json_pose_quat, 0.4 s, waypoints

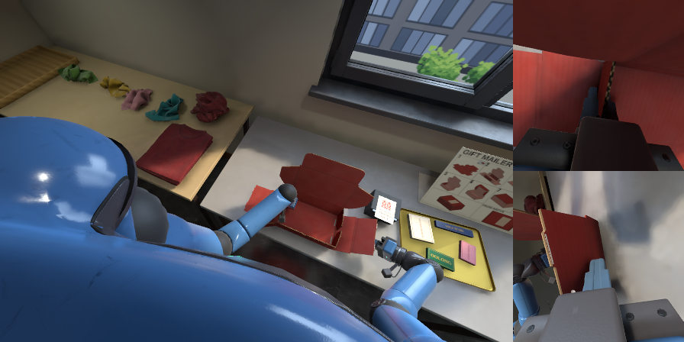R 463 -281 821, 28 84 -47, 1 -49 -87, 0. L 483 64 778, 24 1 -97, 2 -100 0, 7. Base. Camera 90 30 1662, 48 23 -85, 43 -90 0
{"right": {"position": [0.463, -0.281, 0.821], "rotation": [0.500, -0.854, 0.069, -0.126], "gripper": 0.000}, "left": {"position": [0.483, 0.064, 0.778], "rotation": [0.003, -0.993, -0.007, -0.122], "gripper": 0.007}, "base": [0.000, 0.000, 0.000]}

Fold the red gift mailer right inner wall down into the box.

{"right": {"position": [0.468, -0.257, 0.829], "rotation": [0.501, -0.856, 0.063, -0.109], "gripper": 0.015}, "left": {"position": [0.483, 0.064, 0.768], "rotation": [0.009, -0.992, -0.002, -0.126], "gripper": 0.000}}
